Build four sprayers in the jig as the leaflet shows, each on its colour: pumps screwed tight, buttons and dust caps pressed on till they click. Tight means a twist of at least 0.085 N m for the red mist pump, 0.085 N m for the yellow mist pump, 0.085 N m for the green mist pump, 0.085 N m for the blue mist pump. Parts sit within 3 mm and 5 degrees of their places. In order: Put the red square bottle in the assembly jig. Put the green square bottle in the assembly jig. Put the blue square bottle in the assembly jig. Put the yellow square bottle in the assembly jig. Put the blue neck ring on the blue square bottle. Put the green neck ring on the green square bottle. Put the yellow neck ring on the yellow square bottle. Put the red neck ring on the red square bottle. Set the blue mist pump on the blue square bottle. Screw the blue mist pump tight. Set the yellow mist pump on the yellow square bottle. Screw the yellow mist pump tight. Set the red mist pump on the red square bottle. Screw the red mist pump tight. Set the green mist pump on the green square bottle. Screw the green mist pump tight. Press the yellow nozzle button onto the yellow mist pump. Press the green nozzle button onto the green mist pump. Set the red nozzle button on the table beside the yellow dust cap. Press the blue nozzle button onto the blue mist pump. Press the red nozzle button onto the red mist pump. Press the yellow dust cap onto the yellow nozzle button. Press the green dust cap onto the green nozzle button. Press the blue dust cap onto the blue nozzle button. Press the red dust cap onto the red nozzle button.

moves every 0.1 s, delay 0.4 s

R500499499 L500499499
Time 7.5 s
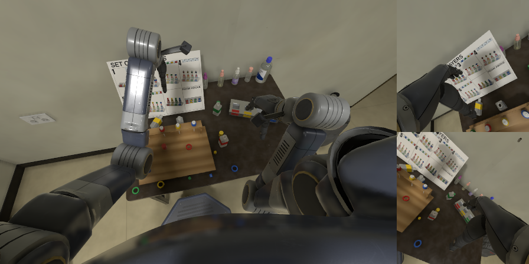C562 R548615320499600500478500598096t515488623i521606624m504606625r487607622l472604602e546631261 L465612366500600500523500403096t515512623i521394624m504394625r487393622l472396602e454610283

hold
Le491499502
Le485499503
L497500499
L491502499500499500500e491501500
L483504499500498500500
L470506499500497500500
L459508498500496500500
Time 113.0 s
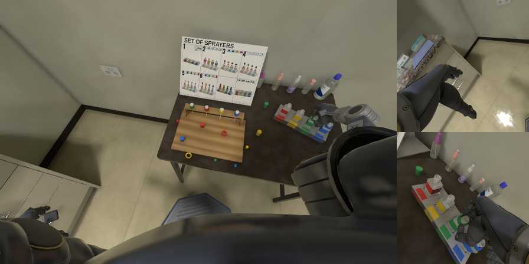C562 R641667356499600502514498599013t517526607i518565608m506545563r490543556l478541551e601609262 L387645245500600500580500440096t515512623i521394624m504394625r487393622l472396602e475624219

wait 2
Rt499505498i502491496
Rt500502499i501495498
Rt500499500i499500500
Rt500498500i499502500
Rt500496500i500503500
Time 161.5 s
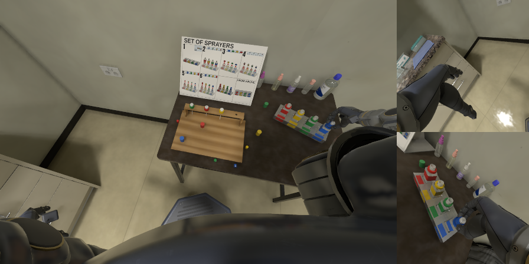C562 R654660345499600500515501599015t515532624i524561625m506561625r490540562l479540555e607603257 L387645245500600500580500440096t515512623i521394624m504394625r487393622l472396602e475624219

R499499500500542500500
R499500500500546500500r500501498l500501498
R499500500499549500500
R499500499499550500500e503489541
R499499499499536499500r499501499l500501499
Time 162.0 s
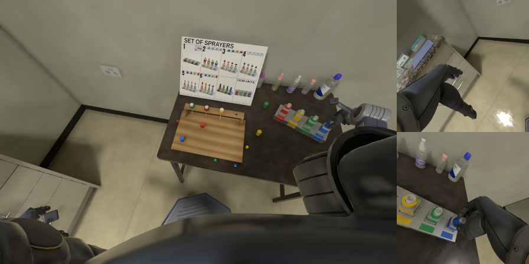C562 R654660346499600501577500564014t514532624i524561625m506561625r490541558l479540553e601609258 L387645245500600500580500440096t515512623i521394624m504394625r487393622l472396602e475624219

R499498499499516499500
Rt503517495i498490497m500492497r499502499
Rt503514495i498491497m500493497
Rt503515496
hold
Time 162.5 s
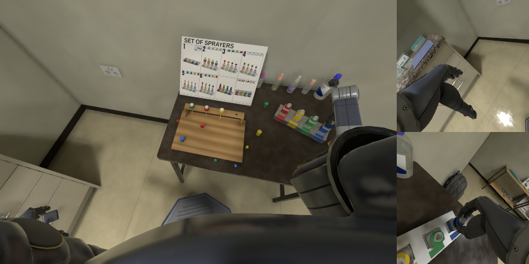C562 R654660346501600501600499492014t514532624i524561625m506561625r490542556l478541551e601606272 L387645245500600500580500440096t515512623i521394624m504394625r487393622l472396602e475624219

Rt503514496i498492498m500494498
Rt501506498i499497499m500497499
R499499499500499500500t500500499i500501500m500501500
Rt500498500i500502500m500502500
R499499499500499500500t500498500i500503500m500503500
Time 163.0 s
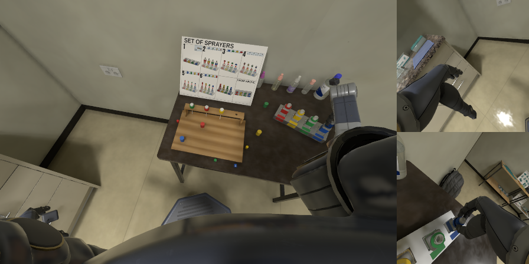C562 R654660346501600501600499491015t515531624i524561625m506561625r489543556l478542550e601606273 L387645245500600500580500440096t515512623i521394624m504394625r487393622l472396602e475624219

R499499499500484500500t500497500i500504500m500504500
R499499498500464501500t500494500i500507500m500507500r500499502l500499501
R499499497500453501500t500495500r500498506l501498505
R500498498501452500500r500499505l500498504
R500499499501455500500r501497505l501499506
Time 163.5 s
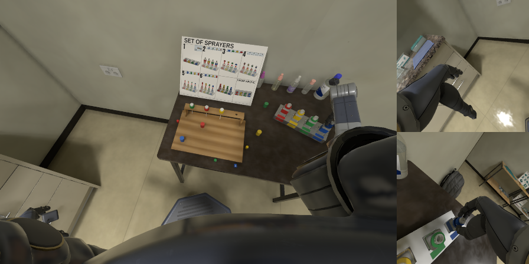C562 R654660346501600501600499496020t514528624i524564626m506563625r489543556l478542550e602607270 L387645245500600500580500440096t515512623i521394624m504394625r487393622l472396602e475624219

R500499499501458500500t501500500r501498504
R500499498501461500500l501500504e509489490
R501498498501463500500r500500502l500500502
R501498499501463500500r500500502
R500498499500463500500l500500501
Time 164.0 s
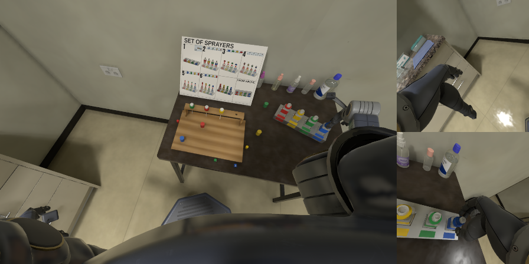C562 R654660346499600500570500571032t514523624i524570626m506570625r490540562l478539556e606604254 L387645245500600500580500440096t515512623i521394624m504394625r487393622l472396602e475624219

R500498500500463500500r500501501
R500499500501464500500
R500498501501467500500t500504500i500495500m500496500
R499498501501479500500t500511500i500489500m500489500
R499498500t500505499i500496499m500497499
